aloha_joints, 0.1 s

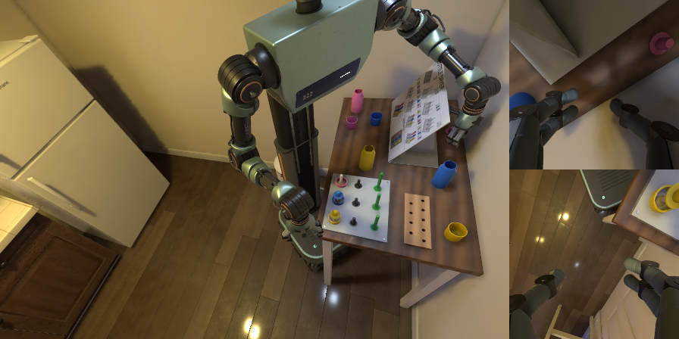R joints -14 11 122 11 -107 -64, 331 -272 157, 0 0 -100, 34 94 0, 72, tips 0 -45 146, 12 44 146, -12 44 146. L joints -24 54 100 48 -70 -77, 328 489 106, 4 4 -100, -7 100 4, 37, tips 0 28 146, 12 -27 147, -12 -27 147. Torso joints 939. Base. Camera 642 -415 994, -62 14 -77, 47 85 -23
[-0.419, 0.950, 1.744, 0.846, -1.219, -1.340, 0.30, 0.000, 0.028, 0.146, 0.012, -0.027, 0.147, -0.012, -0.027, 0.147, -0.250, 0.194, 2.130, 0.196, -1.870, -1.117, 0.57, 0.000, -0.045, 0.146, 0.012, 0.044, 0.146, -0.012, 0.044, 0.146, 0.939, 0.000, 0.000, 0.000]

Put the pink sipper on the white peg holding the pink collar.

[-0.430, 0.963, 1.734, 0.859, -1.201, -1.332, 0.30, 0.000, 0.028, 0.146, 0.012, -0.026, 0.147, -0.012, -0.027, 0.147, -0.250, 0.194, 2.130, 0.196, -1.870, -1.117, 0.58, 0.000, -0.045, 0.146, 0.012, 0.045, 0.146, -0.012, 0.045, 0.146, 0.939, 0.000, 0.000, 0.000]
